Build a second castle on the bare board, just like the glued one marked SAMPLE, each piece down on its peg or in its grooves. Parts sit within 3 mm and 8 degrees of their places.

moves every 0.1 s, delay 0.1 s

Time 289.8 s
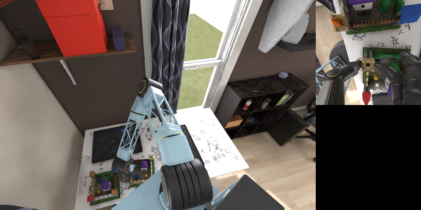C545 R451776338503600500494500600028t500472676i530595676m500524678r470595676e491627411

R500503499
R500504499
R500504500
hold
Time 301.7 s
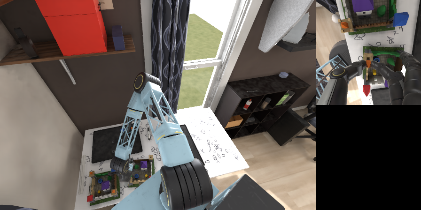C545 R451768337502600503493497600007t500484675i530596676m500514678r470596676e487619410

R500505500
hold
hold
hold
hold
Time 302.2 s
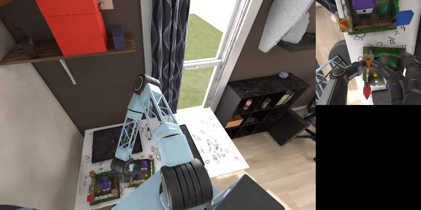C545 R451770337502600503493497600007t500484675i530596676m500514678r470596676e487620410

R501501501500501500500
R501502502
R500502501500501500500
R500502500
hold
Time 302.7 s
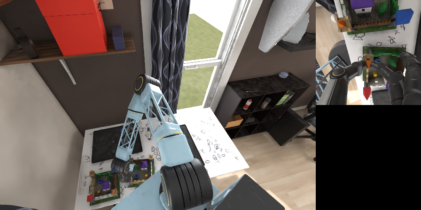C545 R451770337502600503495497600007t500484675i530596676m500514678r470596676e487621410

hold
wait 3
R499500501
hold
R500501501
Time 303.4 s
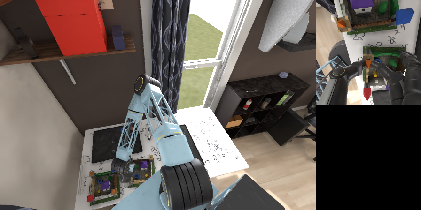C545 R451771338502600503495497600007t500484675i530596676m500514678r470596676e487621410

hold
hold
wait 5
R500500499
R500501499
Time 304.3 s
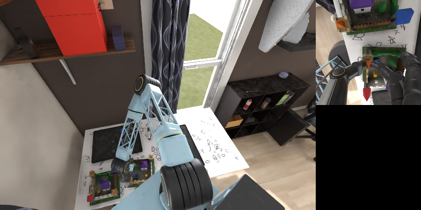C545 R451771338502600503495497600007t500484675i530596676m500514678r470596676e487622410

R500502500e503504501
R500503500
R500503500
R500502500
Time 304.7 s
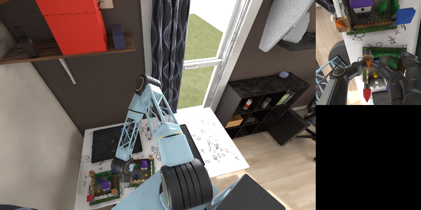C545 R451770337502600503495497600007t500484675i530596676m500514678r470596676e488622410

R500503500
hold
R500502500
hold
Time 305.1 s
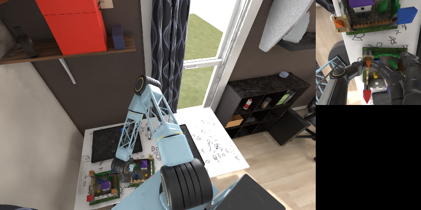C545 R451772337502600503495497600007t500484675i530596676m500514678r470596676e488623410

R500502500
hold
R500501500
hold
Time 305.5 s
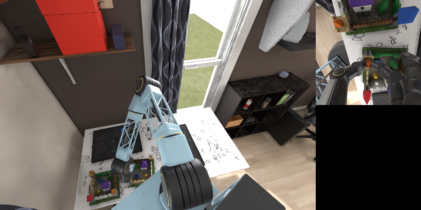C545 R451772338502600503495497600007t500484675i530596676m500514678r470596676e488623410

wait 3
Rt500505498m500491496
R500499500t500499500m500499500
R500496500m500501500
R500493500
R500488500t500499500m500500499
R500483500m500501500
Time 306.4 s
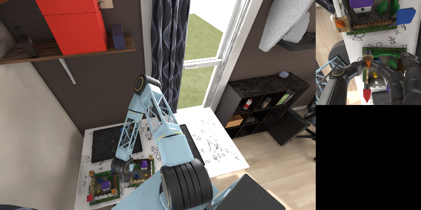C545 R451769338502600503495497600011t500482676i530596676m500516678r470596676e488620410

R500483500t500495500i500502499m500505500r500502499
R500486500t500492500i500515492m500508500r500515492e503487500
R500492500t500494500i500517491m500506500r500517491
Ri500516490r500516490
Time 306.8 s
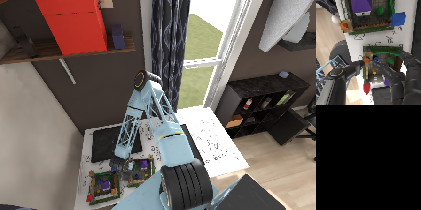C545 R451763338502600503495497600024t500476676i530608670m500523678r470608670e489614410

Ri500514489r500514489
Ri500512491r500512491
R500499500i500509493r500509493
R499497504
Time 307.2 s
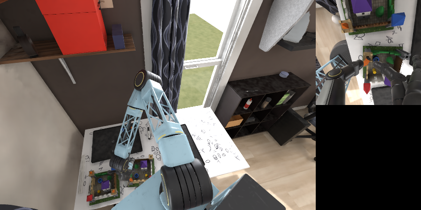C545 R451763338502600503495497600026t500475676i530623658m500524678r470623658e488614410

R497496509i500501499
R496495517
R495495523
R494496531e511480500
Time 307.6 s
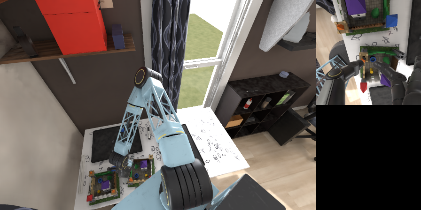C545 R449761344502600503495497600026t500475676i530624657m500524678r470625657e490607409

R493498538
R493500543500499500500e511480500
R493501546
R493502547500498500500e507484499
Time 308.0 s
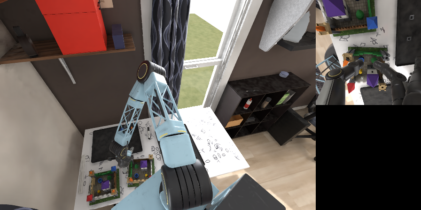C545 R446761362502600503494497600026t500475676i530624657m500524678r470625657e494599409

R492502547499497500500
R493501547500497500500
R494501546500497500500t500499500e506492499
R494502546500497500500
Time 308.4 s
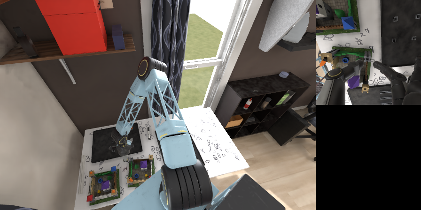C545 R443762383502600502489498599026t500474676i530624657m500524678r470625657e496594408

R494503546500497501500
R495504547500497501500e511506504
R496506547500497500500
R496507547500497500500
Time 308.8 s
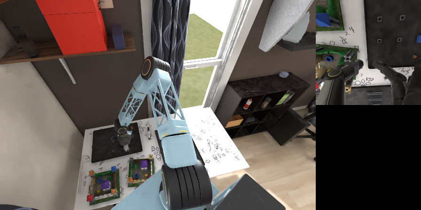C545 R441764403502600501485499599026t500474676i530624657m500524678r470625657e500597410

R495507547500496500500m500501500
R496507547500496501500
R497506547500497501500
R496506547501497500500
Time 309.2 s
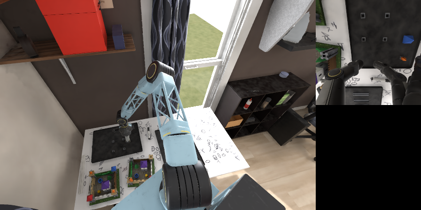C545 R439767423501600500479500598027t500474676i530624657m500524678r470625657e507605413

R495507547501497500500t500499500
R495507547500497501500
R497506547
R497506547501498500500
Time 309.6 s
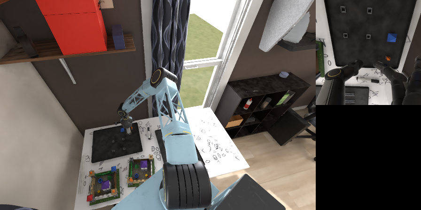C545 R437770443501600499475501597028t500473676i530624657m500524678r470625657e511617414

R496508545501498500500
R496515539
R497521531
R498523519
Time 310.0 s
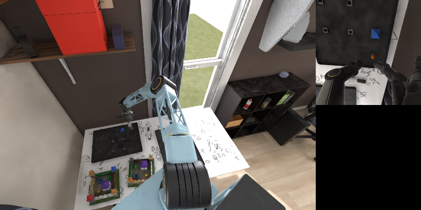C545 R435777462501600499473501596028t500473676i530624657m500525678r470625657e509631414

R499522508
R499518502
R500512500
R500506500
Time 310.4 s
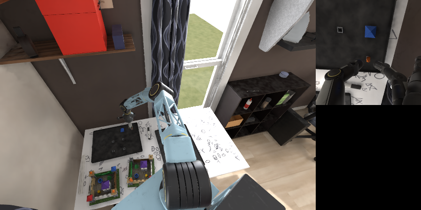C545 R435783463501600500473501596028t500473676i530624657m500525678r470625657e507639413

hold
hold
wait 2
R501502500t500501500m500499500
R502505500t500502500m500498500
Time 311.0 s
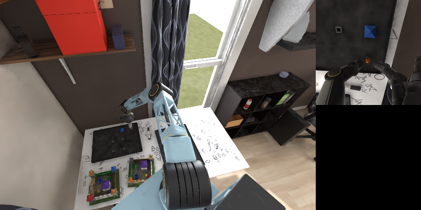C545 R435784463501600500474500596028t500473676i530624657m500525678r470625657e507639413

R503510500t500503499m500496499
R504512501t500506498i500495504m500491497r500497502
R503513501500501500500t500501500i500501500m500499500r500500499
R501512501m500502501r500501499
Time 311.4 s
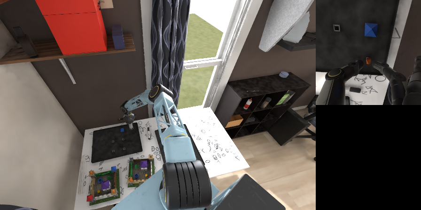C545 R437788463501600500474500596018t500477675i530622659m500518676r470622659e507643413

R500510500
R500506500
Rm500501500
hold
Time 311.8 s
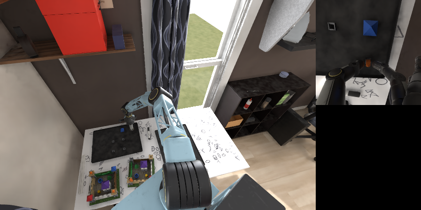C545 R437792463501600500474500597023t500476676i530624657m500522678r470625657e506646412

hold
Rt500501500m500499500
Rm500498500
Rt500505499i500497503m500493498r500497503
Rt500502500i500501500m500498500r500500499
Rt500503499i500499501m500496499r500499501
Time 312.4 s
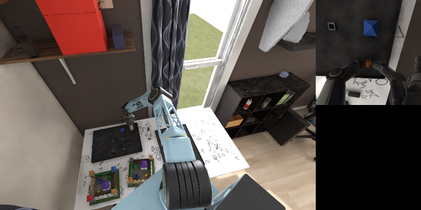C545 R437792463501600500474500597017t500478675i530624658m500518677r470624658e506646412

Rt500500501i500501499m500502501r500501499
Rt500502500i500499500m500497500r500502498
Rt500500501i500503498m500501501r500503497
Rt500503500m500497500
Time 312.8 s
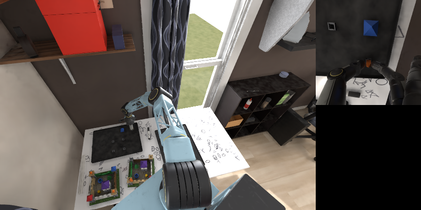C545 R437792463501600500474500597014t500479676i530621660m500517677r470622660e506646412

Rt500504500m500496500
Rt500505500m500496500
Rt500501500m500501500
Rt500503498i500498502m500494497r500502498
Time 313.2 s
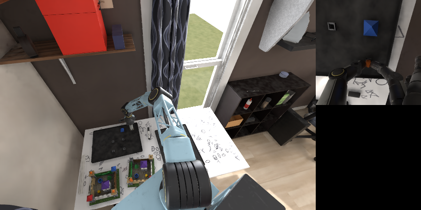C545 R437792463501600500474500597010t500482676i530624657m500516678r470621660e506646412

Rt500507496i500493506m500487494r500498501
Rt500510496i500493506m500483493r500494505
Ri500492506r500493505
Ri500492506r500495504
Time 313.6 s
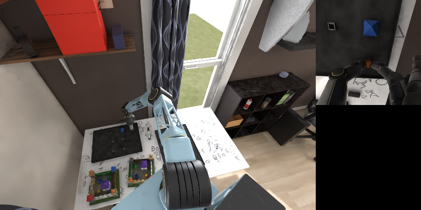C545 R437792463501600500474500597008t500483675i530618662m500514677r470615665e506646412

Ri500492506r500496503
Ri500492505r500499501
R500499500i500492505
R500495500i500492505r500499501
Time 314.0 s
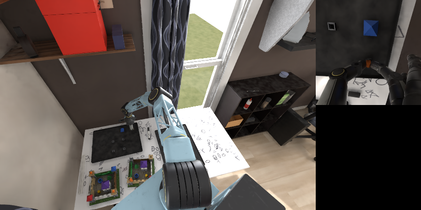C545 R437792463501600500474500597008t500483675i530608669m500514677r470609670e506646412

R500490500i500492505
R500483500i500493504
R500477501
R500471499e504473504
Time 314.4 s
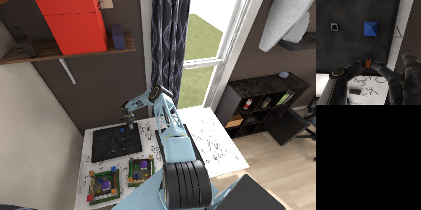C545 R437787463501600500474500597008t500483675i530599675m500514677r470607671e508640413

R502467496
R508469486500501500500
R515474475
R521484466500501500500
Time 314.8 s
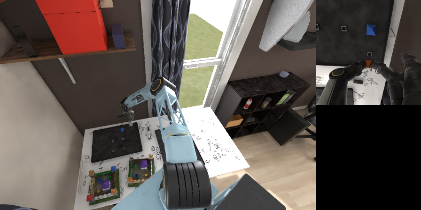C545 R439773459501600501475499597008t500483675i530598675m500514677r470606671e513623415

R522491462500502500500
R523495461499503499500
R523495461499503499500
R523495461500503500500
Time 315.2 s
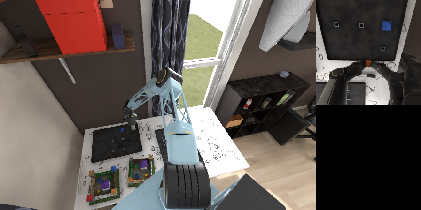C545 R449769443501600502478498598007t500483675i530598675m500514677r470606671e519610414

R524495461500503500500e503473497
R524495461500503500500
R523496462500503500500
R523496461500503499500
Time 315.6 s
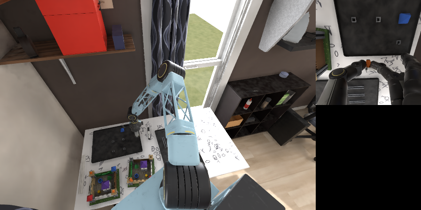C545 R459768426501600503483497598007t500483675i530598675m500514677r470606671e519600413

R523495461500503499500
R524495461500503500500e507487497
R524496461499503500500
R525496462499503499500e518496499
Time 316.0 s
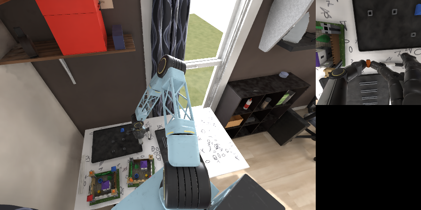C545 R469766410501600504487496599007t500483675i530598675m500514677r470606671e522593411

R524495461500503499500
R523495461500502500500e525502500
R522495462500501500500
R521498465500501500500e525509500
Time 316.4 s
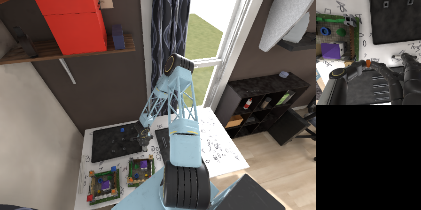C545 R480764393501600504491496599007t500483675i530598675m500514677r470606671e532594411

R519501469
R514506477
R509511485e510518503
R504513493
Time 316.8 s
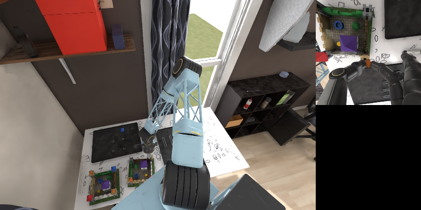C545 R487766381501600505491495600007t500483675i530598675m500514677r470606671e540600412

R502510498
R500506500
hold
hold
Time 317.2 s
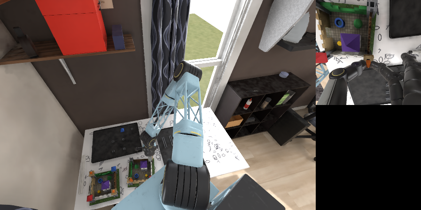C545 R487769380501600504491496600007t500483675i530598675m500514677r470606671e540603413

hold
hold
R501501501500502500500
R503502501
R503502501500501500500
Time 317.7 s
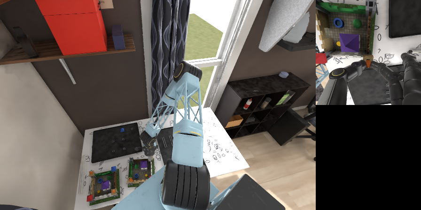C545 R488769380501600504493496600007t500483675i530598675m500514677r470606671e541604412

R501502500
hold
hold
R500500500
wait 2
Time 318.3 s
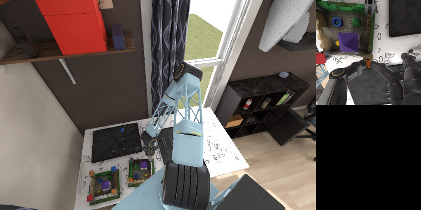C545 R488770381501600504493496600007t500483675i530598675m500514677r470606671e541604413

hold
R500500499
R500501499
R500502499
R500502500
R500503500
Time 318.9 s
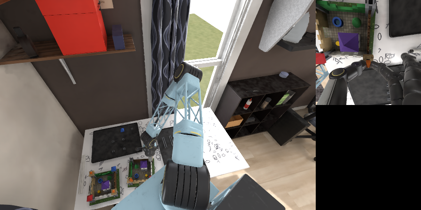C545 R488770380501600504493496600007t500483675i530598675m500514677r470606671e541605413

R500503500
R500503500
R500502500
R500502500e503504500
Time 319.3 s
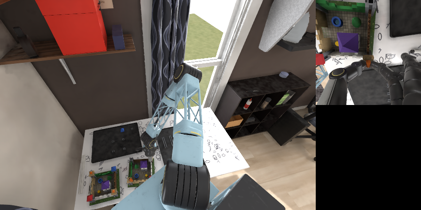C545 R488772380501600504493496600007t500483675i530598675m500514677r470606671e541606413

hold
R500501500
R500501500
R500502500
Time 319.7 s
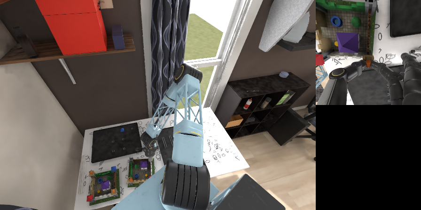C545 R488772380501600504493496600007t500483675i530598675m500514677r470606671e542607413

hold
hold
hold
R500501500
hold
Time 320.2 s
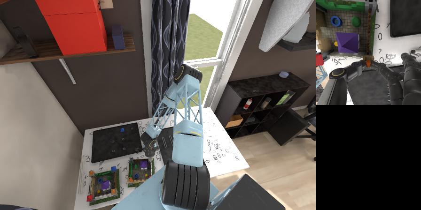C545 R488772380501600504493496600007t500483675i530598675m500514677r470606672e542607413

hold
Rt500505498i500499500m500492497r500501499
R500499500t500499500i500499500m500499500r500501500
R500496500i500501500m500501500r500501500
R500493500i500501500
R500487500t500499500m500501500
R500483499
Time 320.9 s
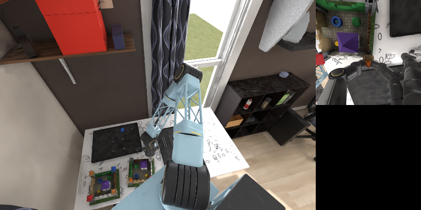C545 R488770380501600504493496600011t500482675i530599675m500516677r470606672e541604412

R500483499t500495500i500501499m500505500r500502499e501483496
R500486500t500494500i500513492m500506500r500508494
R500492500i500520487m500506500r500511492
Ri500519487
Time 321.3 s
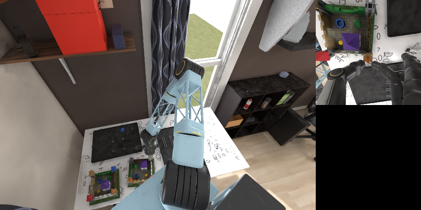C545 R488763380501600505494496600020t500477675i530605671m500521677r470610669e541597411

Ri500513490r500511491
Ri500508494r500509492
R500500500i500505496r500507494
R498498503t500499501
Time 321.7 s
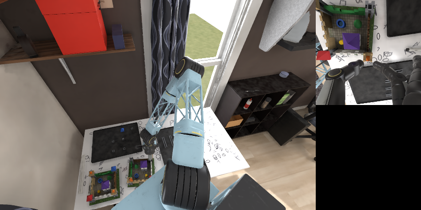C545 R488763380501600504493496600025t500475675i530623658m500523678r470622659e541597411

R494496507i500501499
R489495511
R485495516e486490500
R481497522
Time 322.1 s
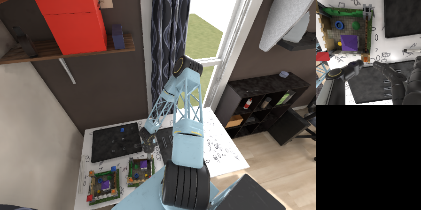C545 R485761384501600504493496600026t500474676i530624657m500523678r470624657e537593411

R476500526
R472503528e471496500
R469504530500498500500t500498500m500502501e471498500
R469504532e472500500
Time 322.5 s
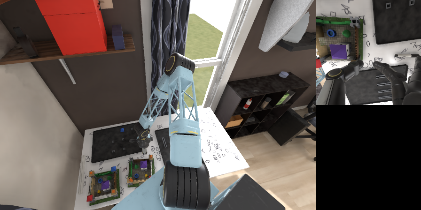C545 R474762395502600504493496600026t500474676i530625657m500523678r470624657e524592411

R469504533500497500500
R468504533499497500500t500497500m500503500e478506501
R468504533499497500500t500500499m500501500
R470505533500497500500t500497500m500504500
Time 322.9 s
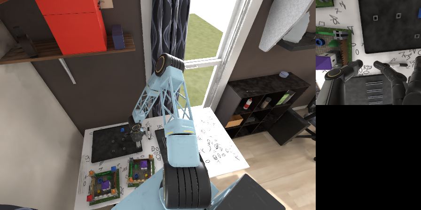C545 R460764410502600503489498599031t500472676i530625657m500526678r470624657e514594411

R470505532500496501500t500499500m500501500
R468504532500496501500t500496500m500504500
R469505531500496500500t500499500m500501500
R468505532500496500500t500496500m500504500
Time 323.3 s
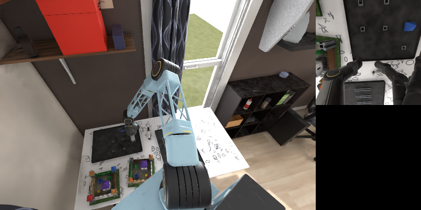C545 R446766423501600501483499599036t500469676i530625657m500529678r470624657e510603413

R468505532500497501500t500499500m500501500
R469505532500497501500t500496500m500504500
R469504533500497500500t500495500m500504500
R468504533501497500500
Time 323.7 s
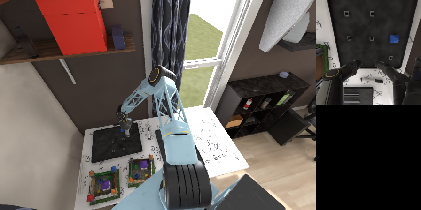C545 R433769437501600500478500598042t500467676i530625657m500532679r470624657e505616414

R468506532501497501500
R469508530501497501500
R471511529
R475518523501499500500
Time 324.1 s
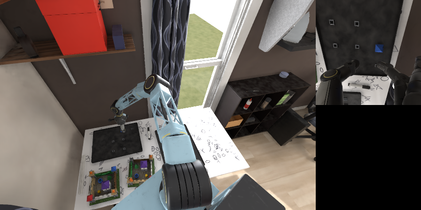C545 R419771451501600499474501597048t500463676i530625657m500534679r470624657e497629412

R482524516
R492526509
R497522504
R500517501
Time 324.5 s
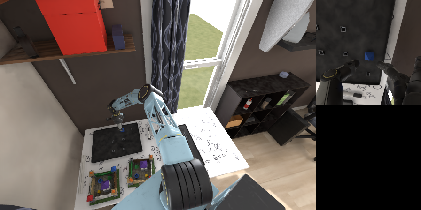C545 R413781457502600499474501596048t500463676i530625657m500534679r470624657e490642409

R500511500
R500505500
R500501500
hold
